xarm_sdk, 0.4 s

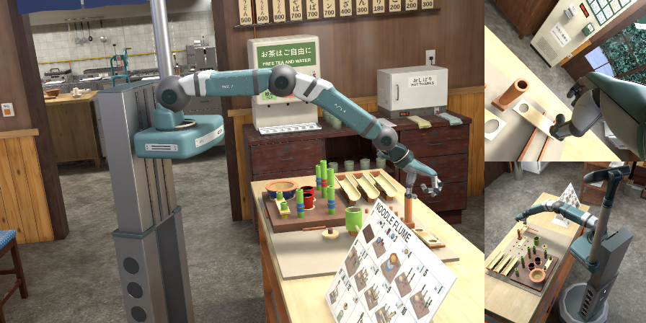R 792 199 142, 8 -12 -99, 91 42 2, 26, tips 16 18 106, 16 75 108, 6 44 74. Base. Camera 880 -1406 736, -38 88 -27, 92 37 -8
arm.set_servo_cartesian([792.2, 199.1, 142.3, 178.6, 8.0, 114.6])
arm.set_gripper_position(233)
arm.move_thumb(16.5, 18.3, 106.4)
arm.move_index(16.3, 75.5, 107.8)
arm.move_middle(6.5, 43.7, 73.8)
base.move(0.0, 0.0, 0.0)

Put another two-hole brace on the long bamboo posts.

arm.set_servo_cartesian([792.1, 199.1, 115.3, 178.6, 8.0, 114.6])
arm.set_gripper_position(234)
arm.move_thumb(16.4, 18.1, 106.4)
arm.move_index(16.5, 74.7, 108.1)
arm.move_middle(6.5, 43.8, 73.6)
